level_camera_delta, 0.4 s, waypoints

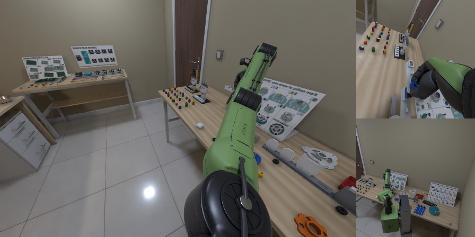R 356 261 677, -3 100 -3, 8 3 100, 17, tips 14 30 125, 24 62 126, 6 63 125, -10 41 58. Base. Head -60 35. Camera 503, 0 57 82, 100 0 0

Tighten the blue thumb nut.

R500501500492554497486t502513496i499493498m500494498r500500499 B501500500 E500500
